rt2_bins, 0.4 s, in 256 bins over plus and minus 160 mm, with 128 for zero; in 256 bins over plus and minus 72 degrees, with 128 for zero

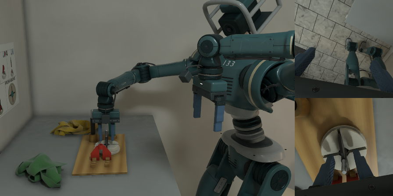R 524 -183 919, 0 0 -100, -98 21 0, 38. L 315 272 1128, 0 0 -100, 0 -100 0, 110. Base. Camera 723 994 1401, -29 -92 -25, -95 30 1

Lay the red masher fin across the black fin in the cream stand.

0 129 131 171 128 128 133 168 128 128 128 128 128 128 0 128 128 128
